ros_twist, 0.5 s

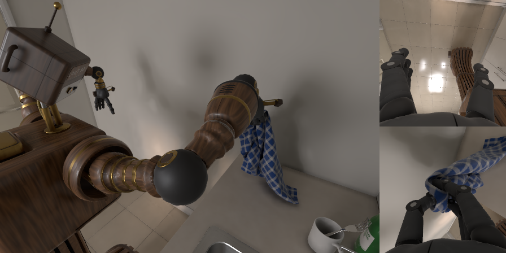R 558 -557 1265, 73 -6 -69, -66 -34 -67, 1, tips 0 -9 144, 23 -11 141, 0 10 149, -23 -1 144. L 435 371 1141, 0 0 -100, 0 -100 0, 126, tips 0 76 145, 23 -74 147, 0 -74 147, -23 -74 147. Camera -137 -731 1569, 72 53 -45, 59 -81 -2

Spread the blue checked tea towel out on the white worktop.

right_twist: {linear: {x: -0.001, y: 0.158, z: 0.159}, angular: {x: 0.09, y: -0.64, z: 0.29}}
right_gripper: {position: 0.000}
right_thumb: {thumb_x: 0.000, thumb_y: 0.000, thumb_z: 0.000}
right_index: {index_x: 0.000, index_y: 0.000, index_z: 0.000}
right_middle: {middle_x: 0.000, middle_y: 0.000, middle_z: 0.000}
right_ring: {ring_x: 0.000, ring_y: 0.000, ring_z: 0.000}
left_twist: {linear: {x: 0.000, y: 0.000, z: 0.000}, angular: {x: 0.00, y: 0.00, z: 0.00}}
left_gripper: {position: 0.126}
left_thumb: {thumb_x: 0.000, thumb_y: 0.000, thumb_z: 0.000}
left_index: {index_x: 0.000, index_y: 0.000, index_z: 0.000}
left_middle: {middle_x: 0.000, middle_y: 0.000, middle_z: 0.000}
left_ring: {ring_x: 0.000, ring_y: 0.000, ring_z: 0.000}
